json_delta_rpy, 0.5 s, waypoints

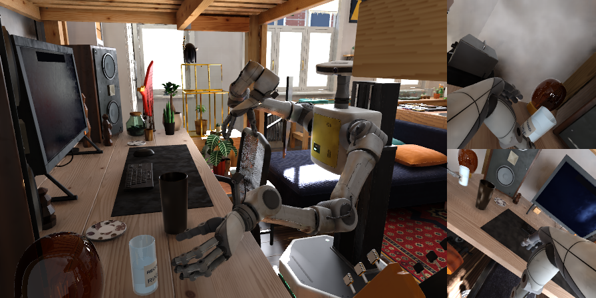R 553 99 194, 0 0 -100, 100 0 0, 104, tips 9 -10 133, 25 112 135, 7 113 135, -11 113 131. L 854 643 88, 95 -12 -28, -12 -99 0, 90, tips 10 2 134, 24 -104 135, 6 -104 135, -11 -104 131. Camera 901 1210 456, -23 -94 -26, -97 24 0

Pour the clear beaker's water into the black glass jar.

{"right": {"position": {"x": -0.2, "y": 0.0, "z": 0.1}, "rotation": {"roll": 0.1, "pitch": -0.1, "yaw": 0.0}}, "left": {"position": {"x": 43.0, "y": -5.0, "z": -16.7}, "rotation": {"roll": 0.0, "pitch": 0.0, "yaw": 0.2}, "thumb": {"thumb_x": 0.2, "thumb_y": 0.0, "thumb_z": 0.0}, "middle": {"middle_x": 0.1, "middle_y": 0.5, "middle_z": 0.0}, "ring": {"ring_x": 0.0, "ring_y": 0.1, "ring_z": 0.0}}}
